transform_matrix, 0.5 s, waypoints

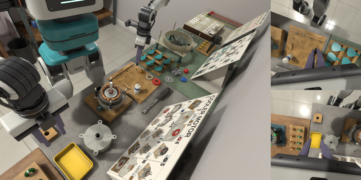R 551 -281 171, 0 0 -100, -20 98 0, 40. L 325 257 87, 1 0 -100, -63 77 0, 11. Base. Camera 815 -254 654, -43 48 -76, 62 77 13
right matrix: -0.980 -0.197 0.003 0.551 -0.197 0.980 -0.002 -0.281 -0.003 -0.002 -1.000 0.171; gripper: 0.040
left matrix: -0.774 -0.634 0.005 0.325 -0.634 0.774 0.001 0.257 -0.005 -0.002 -1.000 0.087; gripper: 0.011
base: 0.000 0.000 0.000

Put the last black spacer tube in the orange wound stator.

right matrix: -0.980 -0.197 0.003 0.551 -0.197 0.980 -0.001 -0.281 -0.002 -0.002 -1.000 0.170
left matrix: -0.774 -0.633 0.002 0.433 -0.633 0.774 0.003 0.115 -0.003 0.001 -1.000 0.160; gripper: 0.007
